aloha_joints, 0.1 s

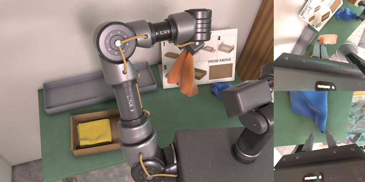R joints 92 41 -117 108 -64 -6 -42, 472 -294 43, 0 2 -100, 30 -95 -2, 40. L joints 148 16 -104 108 -71 26 -53, 491 84 507, 46 -8 -88, -76 -54 -35, 2. Torso joints 800. Base. Camera -242 295 1203, 61 -2 -79, -6 -100 -2
[2.584, 0.276, -1.811, 1.878, -1.244, 0.453, -0.931, 0.02, 1.598, 0.711, -2.041, 1.889, -1.117, -0.109, -0.731, 0.36, 0.800, 0.000, 0.000, 0.000]

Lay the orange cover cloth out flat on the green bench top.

[2.584, 0.276, -1.811, 1.878, -1.243, 0.453, -0.932, 0.05, 1.635, 0.740, -2.023, 1.916, -1.134, -0.061, -0.749, 0.37, 0.800, 0.000, 0.000, 0.000]
